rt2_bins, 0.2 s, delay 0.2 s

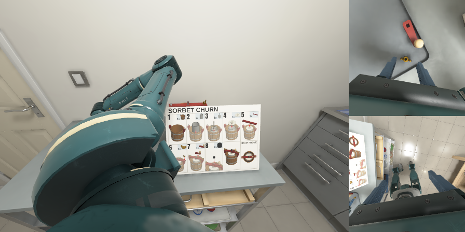R 337 -104 376, 0 0 -100, 0 -100 0, 110. L 38 569 64, 19 8 -98, 40 -92 1, 54. Base. Head 62 35. Camera 71 78 513, 39 73 -57, 88 -47 0

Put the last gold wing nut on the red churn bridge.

0 128 128 128 128 128 128 0 128 128 114 128 128 128 129 128 128 128 128 128
